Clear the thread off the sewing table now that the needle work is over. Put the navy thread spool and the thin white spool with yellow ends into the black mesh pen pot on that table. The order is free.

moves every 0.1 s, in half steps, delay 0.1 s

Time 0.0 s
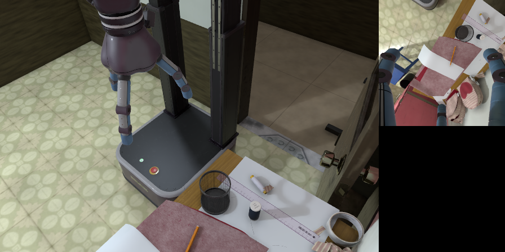C547 R474589351500600500574500432142t500418647i571541647m429541647e470527376

hold
R504500499497502499500t500506500i495497500m505497500
R510500500494504499500t500512500i490494500m510494500
R524500503489508498500t500511500i490494500m510494500
R538498503482512495500t500509499i491495499m509495499
R555496503476518492500t500506500i491495500m509495500
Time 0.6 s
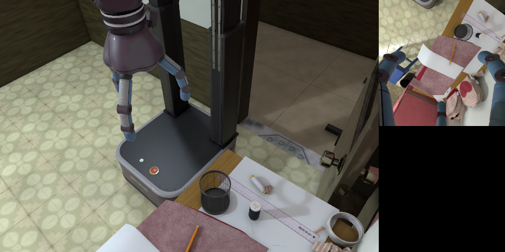C547 R475589351500600498572498431127t500429647i562535647m438535647e471527377

R573492504468522488500t500505500i490495500m510495500
R584486506462526487500t500506500i490494500m510494500
R589480507460528484500t500507500i490494500m510494500
R591476506459528482500t500508500i490494500m510494500
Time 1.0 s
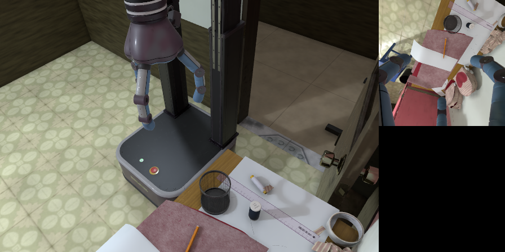C547 R485588351504598483564484425105t500436647i551529647m449529647e477527386

R593470505458528480500t500508500i490494500m510494500
R593466505459528479500t500508500i490494500m510494500
R594460507458526478500t500508500i490494500m510494500
R593456505459526475500t500509500i495498500m505498500
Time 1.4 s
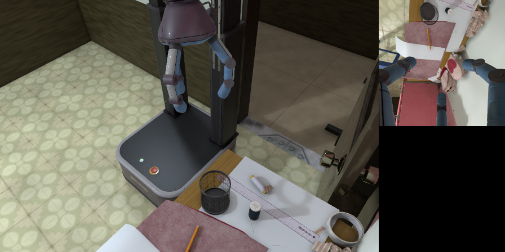C547 R499584351508592461550463422080t500446647i539522647m461522647e486527399

R593450505460524474500t500510500i495497500m505497500
R593446505459524472500t500512500
R593442505461522471500t500504499i494496498m506496498
R587444507464520471500t500514496i480489493m520489493
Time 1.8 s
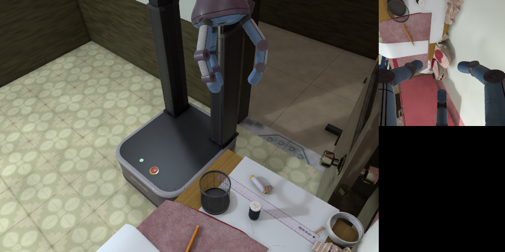C547 R512578351512582444536444426065t500456647i533519647m467519647e495527410

R578446505468516474500t500503500i500501500m500501500
R561454505474512479500t500509499i493496498m507496498
R546464503480508485500t500497502i510506503m490506503
R527476501488506489500
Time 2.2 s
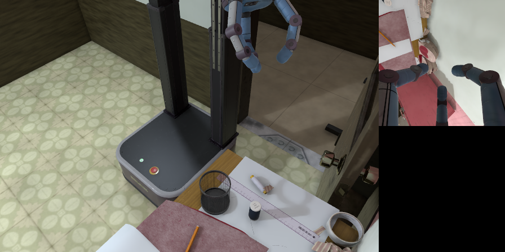C547 R526568351515566427518425436045t500466646i524514645m476515645e503527418

R516488502
hold
hold
R500498500m499500500
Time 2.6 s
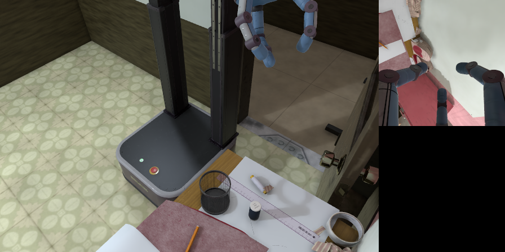C547 R530565351516561423513421440055t500464647i531518646m469518646e506527420

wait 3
R500500500
R500504500
R500510500e500510500
R500518500e500518500
R500528500e500528500
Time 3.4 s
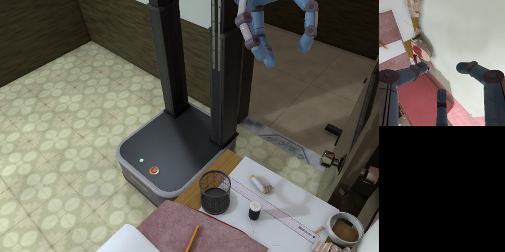C547 R530566351516561423512421440056t500464647i531518646m469518646e506528420

R500536500e500538500
R500546500e500546500
R500554500e500552500
R500564500e501558497
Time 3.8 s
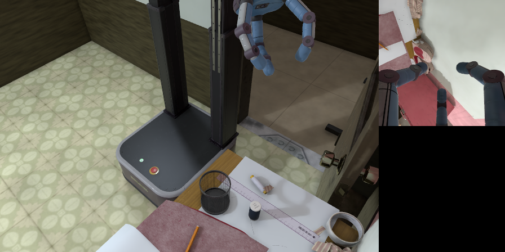C547 R530570351516561423512421440056t500464647i531518646m469518646e506533420

R500572500e501562494
R500576500e501564494
R500574500e501564494
R500572500e501564497
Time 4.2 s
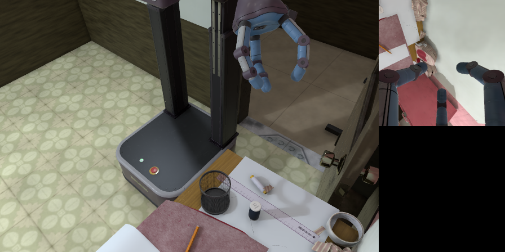C547 R530580351516562424513422439056t500464647i531518646m469518646e506542419

R500568500e500564500
R500570500e499564498
R500570500e500564500
R500570500e500564500
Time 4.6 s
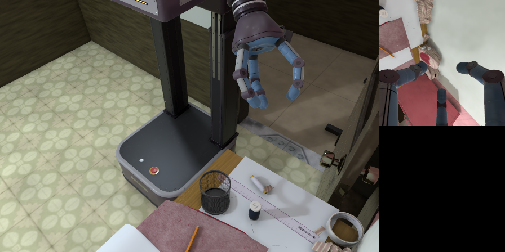C547 R530590351516563424513422439056t500464647i531518646m469518646e506552419

R498568501e500564500
R498568501e500564500
R500570500e499564498
R499570498e501564497
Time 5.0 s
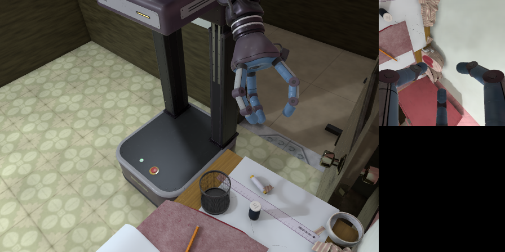C547 R530600351516563424513422439056t500464647i531518646m469518646e506562419

R499572498e501564497
R500572500e501564497
R500568500e500564500
R500568500e500564500
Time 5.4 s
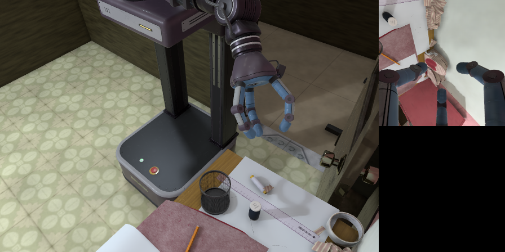C547 R530611351516563424513422438056t500464647i531518646m469518646e506572419

R500570500e500564500
R500570500e500564500
R500572500e500564500
R500570500e500564500
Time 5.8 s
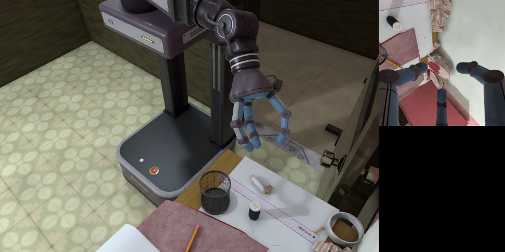C547 R530621351516563424513422439056t500464647i531518646m469518646e506582419

R500570500e500564500
R498570501e500564500
R498568501e500564500
R500570500e500564500
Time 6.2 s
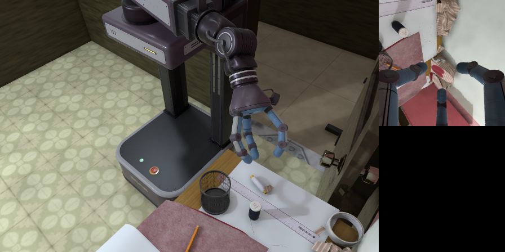C547 R530631351516563424513422438056t500464647i531518646m469518646e506592419

R500568500e500564500
R500568500e500564500
R500570500e500564500
R500570500e500564500
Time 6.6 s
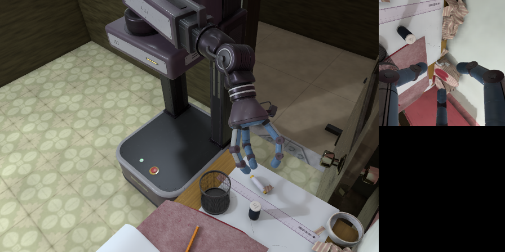C547 R530640351516563424513422439056t500464647i531518646m469518646e506602419

R500570500e500564500
R500570500e500564500
R500570500e500564500
R500568500e500564500
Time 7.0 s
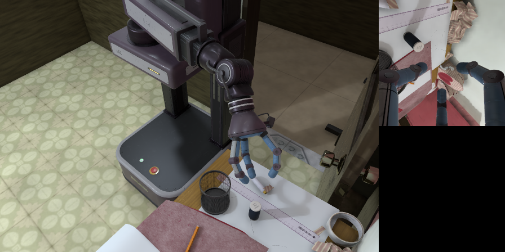C547 R530651351516563424513422439056t500464647i531518646m469518646e506612419

R500562500e499564503
R500556500e499562506
R500546500e498552504
R500536500e499540503
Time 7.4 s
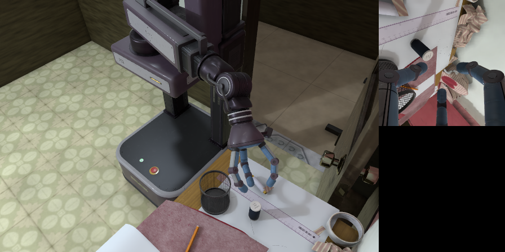C547 R530660351516562423513422439056t500464647i531518646m469518646e506622419

R498524501e498526501
R498514501e498516501
hold
hold
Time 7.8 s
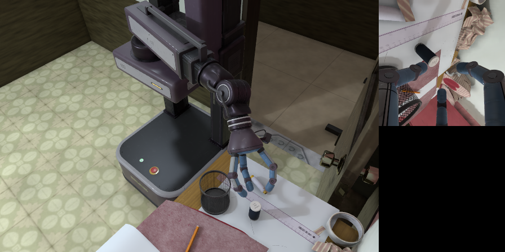C547 R530665351517561423512421440056t500464647i531518646m469518646e506627420

hold
R501506497503500501500
R501514494507500503500
R504526488515500504500
R504538481523500506500
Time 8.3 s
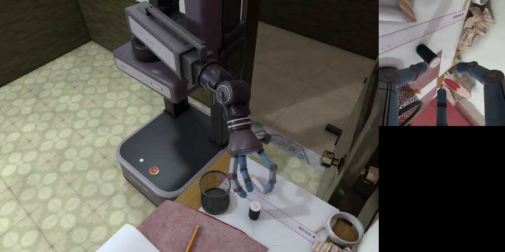C547 R530665351516562423513421439056t500464647i531518646m469518646e506627419

R503546476532500508500
R504550473536498507500
R505546475534498508500
R505540479529498507500
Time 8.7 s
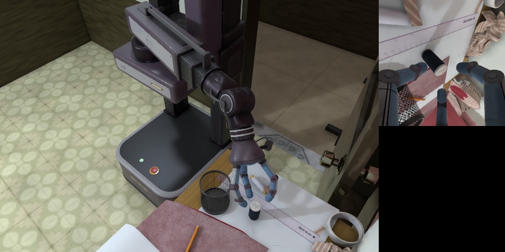C547 R530672348514573433515431429056t500464647i531518646m469518646e508627411

R503530483523500506500
R502520489
hold
R499506498506500501500
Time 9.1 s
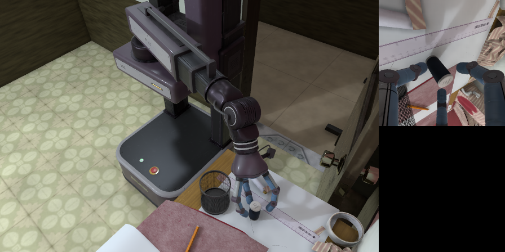C547 R531678345512582443517442420056t500464647i531518646m469518646e510627402

R500502500
hold
hold
hold
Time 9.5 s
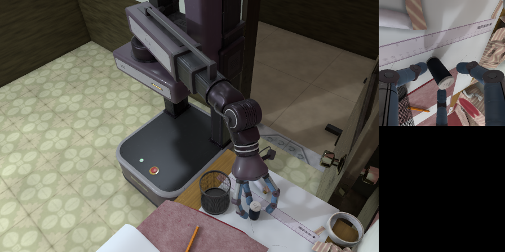C547 R531678345512583445518444419056t500464647i531518646m469518646e511627400

Rt500503500i498499500m502499500
Rt500505500i496497500m504498500
Rt500505500
Rt500505500i496498500m504498500
Rt500505500i496498500m504498500
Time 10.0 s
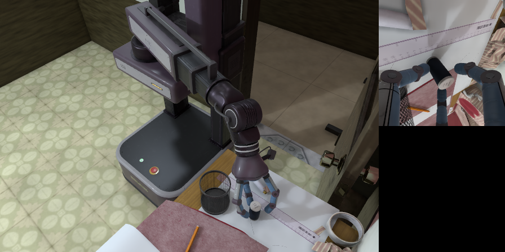C547 R531678345512583445518444419048t500469647i528516646m472516646e511627400

Rt500505500i496498500m504498500
Rt500505500i496498500m504498500
Rt500505500i496498500m504498500
Rt500505500i496498500m504498500
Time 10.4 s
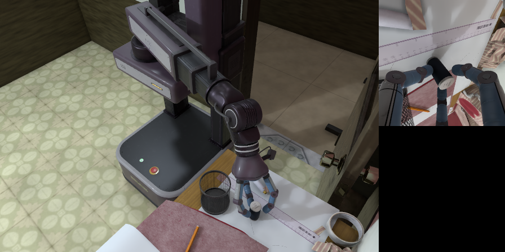C547 R531678345512583445518444419039t500474647i524514646m476514646e511627400

Rt500505500i496498500m504498500
Rt500505500i496497500m504498500
Rt500505500i496497500m504497500
Rt500502499i498498499m502499499
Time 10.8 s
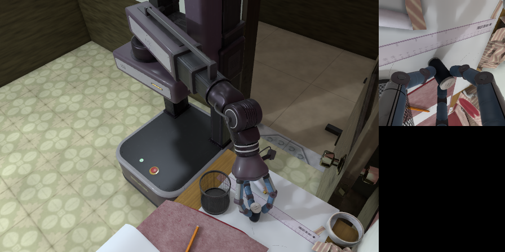C547 R531678345512583445518444419029t500480647i520512647m480512647e511627400

Rt500504498i494496497m506496497
Rt500507496i490494495m510494495
Rt500508496i489494494m511494495
Rt500506497
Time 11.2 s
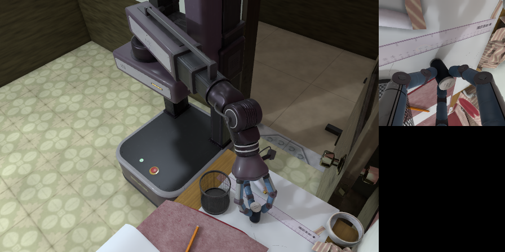C547 R531678345512583445518444419025t500482646i519511646m481511646e511627400

hold
Ri490495496
hold
R500492500e500494500
R500480500e500480500
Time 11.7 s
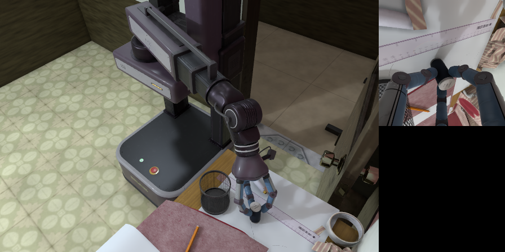C547 R531678345512583445518444419025t500483645i519511646m481511646e511627400

R500460500e499462503
R500442500i489496496e498448504
R500426500e498440508
R500424500e498436508
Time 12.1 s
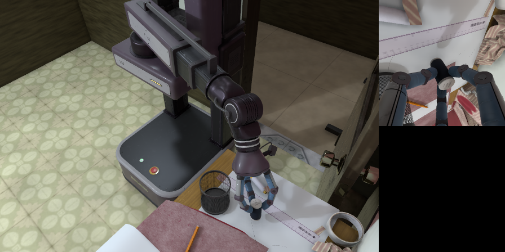C547 R531673345512583445518444419025t500483645i519511646m481511646e511623400

R500422500m511496496e497436507
R500426500e499436503
R500426500e499436503
R498428501e498436501
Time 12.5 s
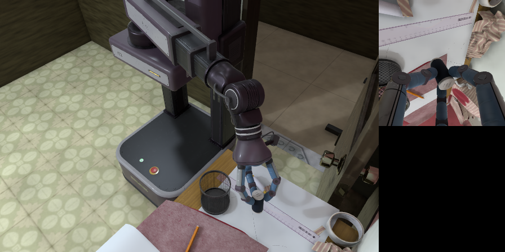C547 R531662345512582444518442420025t500483645i519511646m481511646e511613401

R498436501e501436497
R498450501t500505498m512497495e501446494
R500468500
hold
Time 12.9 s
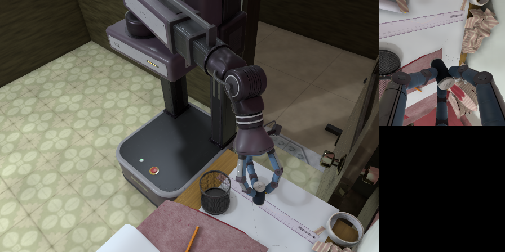C547 R531653345512583445518444419025t500483645i519511646m481511646e511603401

Ri488496495
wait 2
R492498503499498498500
R481498508t500504498
R461496517498494497500i487497495
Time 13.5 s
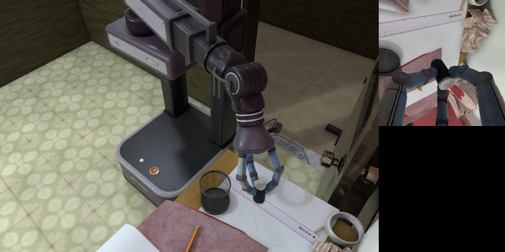C547 R531652345512583445518444419025t500483645i519511646m481511646e511601401

R439494524497490495500
R417490534494486494500
R404490541494482494500t500504499
R403492542493484497500
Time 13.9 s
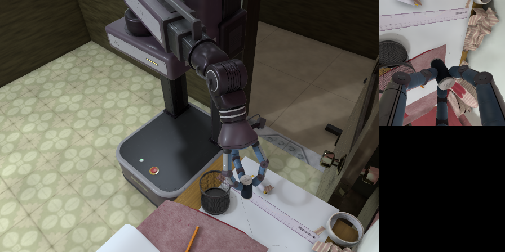C547 R523651348516582445520442421025t500483645i519511646m481511646e502601405

R412494538496486501500
R431498530496490505500
R451500521
R472500512
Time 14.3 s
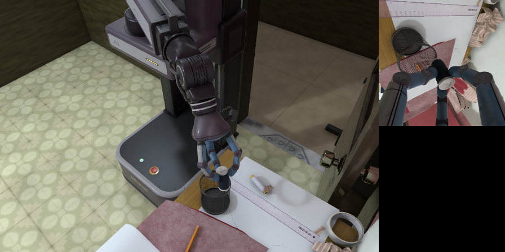C547 R510650354521580444526440424025t500483646i519511646m481511646e487601412

hold
R494500502
hold
hold
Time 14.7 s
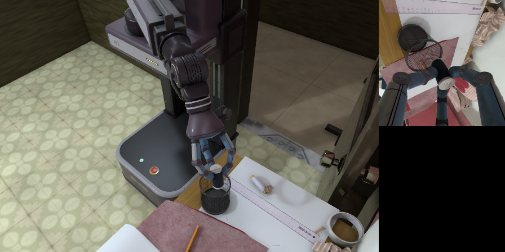C547 R506650356521580444528440425025t500483646i519511646m481511646e485601414

Rt500503499
hold
R500504500503500501500m512497495
R501508497507498503500
R501516494513498505500
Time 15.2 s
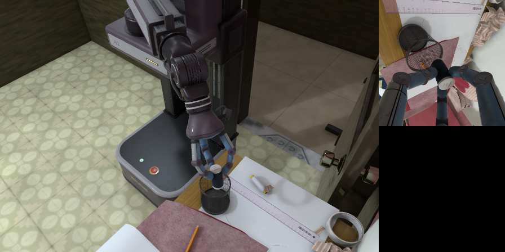C547 R506651356520580444528440425025t500483646i519511646m481511646e485601414

R502524492520498508500
R503532491528500510500
R502536489535500513500
R504538488541500514500
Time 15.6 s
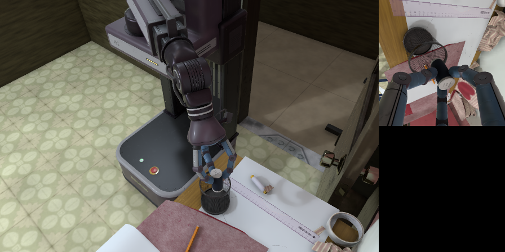C547 R506654355517587453531450419025t500483646i519511646m481511646e486601409

R504534488542500515500
R504528488539500515500m513497495
R505522489536500514500
R503516491529500511500
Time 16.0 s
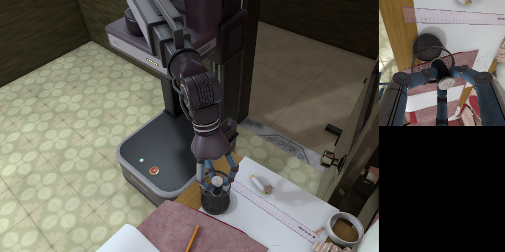C547 R507660354511595472534470411025t500483646i519511646m481511646e491601396

R503512493524500510500m512497495
R501506494517500508500
R501504497512500504500
R501502497508500502500
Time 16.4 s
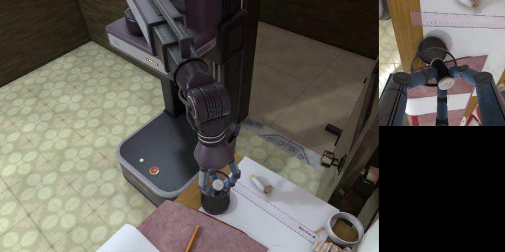C547 R507662353506599484535483408025t500483646i519511646m481511646e494601387

Rt500502499
hold
Rm513497495
hold
hold
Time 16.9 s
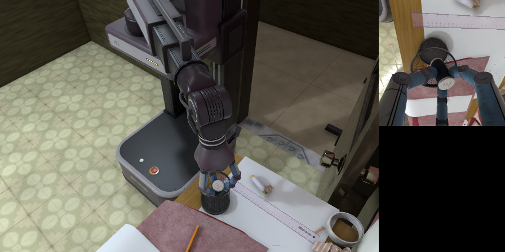C547 R507662353505599487535486407025t500483646i519511646m481511646e495601384

Rt500501499i493498497m507498497
Rt500500501i499500500m500499500
Rt500499500i501501500m499501500
Rt500498500i501501500m499501500
Rt500498500i502501500m499502500
Rt500497500i502501500m498502500
